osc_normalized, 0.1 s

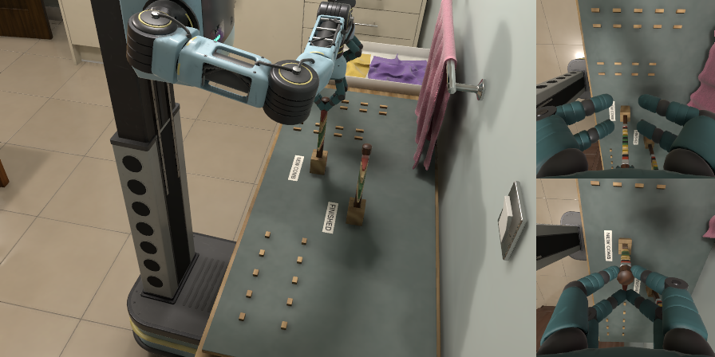R 365 60 243, 0 0 -100, 99 10 0, 12, tips 18 -15 129, 19 14 130, -19 6 127, -19 -6 127. L 353 254 247, 0 0 -100, 100 6 0, 26, tips 19 21 109, 19 -21 109, -19 -21 109, -19 21 109. Base. Camera 527 -1064 976, -20 73 -66, 96 27 2

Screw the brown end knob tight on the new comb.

[-0.019, 0.005, 0.000, -0.004, -0.007, -0.246, 1.00, 0.000, 0.000, 0.000, 0.000, 0.000, 0.000, 0.000, 0.000, 0.000, 0.000, 0.000, 0.000, 0.000, 0.000, 0.000, 0.000, 0.000, 0.000, 0.52, 0.000, 0.000, 0.000, 0.000, 0.000, 0.000, 0.000, 0.000, 0.000, 0.000, 0.000, 0.000, 0.000, 0.000, 0.000]
